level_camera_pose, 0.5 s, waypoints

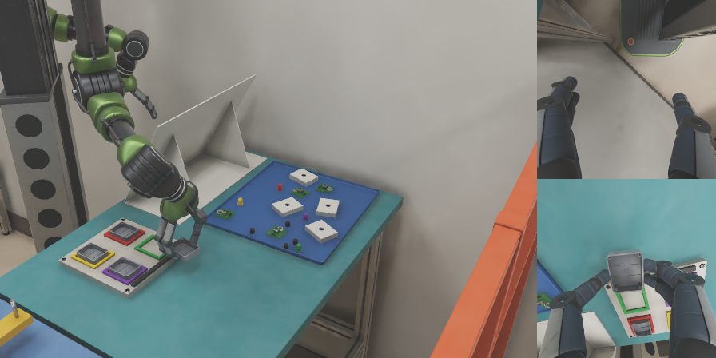R -184 769 1022, 0 100 0, -67 0 -74, 42, tips 0 -30 145, 12 29 147, -12 29 146. L -434 750 1673, 12 99 1, -99 12 -8, 126, tips 0 75 145, 12 -74 147, -12 -74 147. Base. Camera 1695, 0 50 86, 100 -1 0
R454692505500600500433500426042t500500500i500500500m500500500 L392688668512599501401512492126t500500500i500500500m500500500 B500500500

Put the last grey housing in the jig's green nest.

R438695518500600500446500416027t500507498i500493498m500493498
